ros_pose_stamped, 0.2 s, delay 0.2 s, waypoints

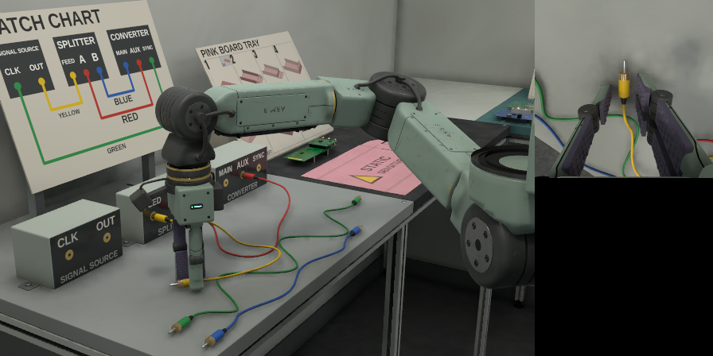R 678 0 21, -1 0 -100, 63 -78 -1, 28. Camera 233 886 489, 33 -89 -31, -94 -35 0
pose: {position: {x: 0.6782, y: -0.0003, z: 0.0212}, orientation: {x: -0.943, y: -0.332, z: 0.004, w: 0.002}}
gripper: {position: 0.0281}

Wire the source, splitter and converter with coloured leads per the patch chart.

pose: {position: {x: 0.6777, y: -0.0005, z: 0.0204}, orientation: {x: -0.944, y: -0.330, z: -0.002, w: 0.000}}
